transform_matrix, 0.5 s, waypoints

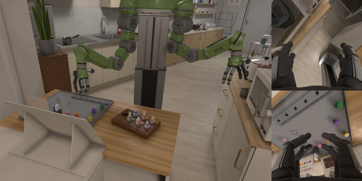R 431 -460 140, 11 -8 -99, 67 74 2, 29, tips 19 -23 147, 18 22 146, -18 22 146, -18 -22 147. L 391 509 253, 15 14 -98, 46 -89 -6, 126, tips 18 74 147, 18 -74 147, -18 -74 147, -18 74 147. Base. Camera 1491 -75 672, -90 -3 -43, -5 100 4
right matrix: -0.736 0.668 0.111 0.431 0.664 0.744 -0.075 -0.460 -0.133 0.018 -0.991 0.140; gripper: 0.029; thumb: 0.019 -0.023 0.147; index: 0.018 0.022 0.146; middle: -0.018 0.022 0.146; ring: -0.018 -0.022 0.147
left matrix: 0.877 0.458 0.148 0.391 0.439 -0.887 0.145 0.509 0.198 -0.062 -0.978 0.253; gripper: 0.126; thumb: 0.018 0.074 0.147; index: 0.018 -0.074 0.147; middle: -0.018 -0.074 0.147; ring: -0.018 0.074 0.147
base: 0.000 0.000 0.000

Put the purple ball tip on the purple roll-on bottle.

right matrix: -0.736 0.668 0.105 0.392 0.662 0.744 -0.094 -0.577 -0.141 0.001 -0.990 0.104; middle: -0.018 0.021 0.146
left matrix: 0.877 0.458 0.148 0.391 0.438 -0.887 0.147 0.508 0.198 -0.064 -0.978 0.254
